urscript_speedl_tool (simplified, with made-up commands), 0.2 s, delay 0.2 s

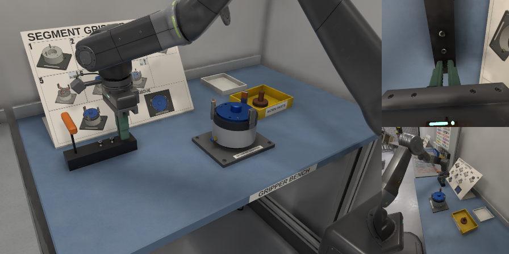R -165 411 662, 0 100 0, -53 0 85, 9. Base. Camera 459, 1 51 86, 100 -1 0

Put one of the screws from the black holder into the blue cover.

speedl(in_tool([0.004, -0.001, -0.096, 0.00, 0.00, 0.00]), a=5)
rq_move(254)
set_base([0.000, 0.000, 0.00])
